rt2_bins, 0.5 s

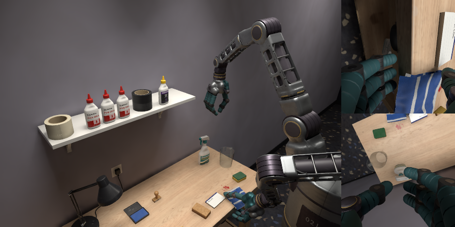R -143 -821 1429, 0 0 -100, 94 -35 0, 24, tips 0 -28 232, 37 25 235, 0 25 234, -37 25 234. L 32 -451 851, -2 -59 -81, -5 -81 59, 109, tips 0 122 231, 37 -15 235, 0 -16 235, -37 -16 235. Camera 1111 103 2103, -60 -68 -42, -75 66 -1

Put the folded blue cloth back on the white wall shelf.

0 128 128 128 128 128 128 224 128 128 128 128 128 128 128 128 128 128 128 128 83 125 122 128 128 128 108 128 134 125 128 128 128 128 128 128 128 128 128
